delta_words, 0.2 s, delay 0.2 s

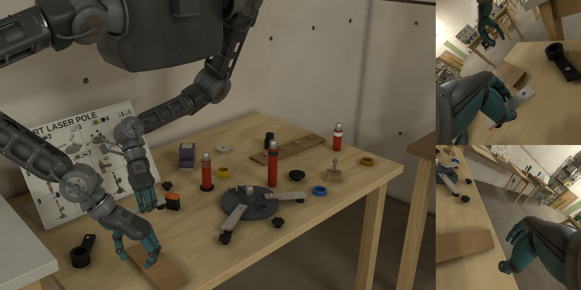R -201 683 867, 0 100 0, 99 0 -16, 48, tips 15 15 124, 21 78 126, 4 78 125, -12 79 121. L -234 732 1156, 8 100 4, -35 -1 94, 23, tips 16 -27 124, 21 -65 125, 4 -64 125, -12 -62 122. Base. Camera 805, -1 42 91, 100 2 0

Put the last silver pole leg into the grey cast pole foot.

R right 0 close 1t500500500i500500500r500499500 L right 45 up 19 away 11 tipnear 2 ccw 15 tipleft 1 close 15t500480494i500513496m500505498r500503499
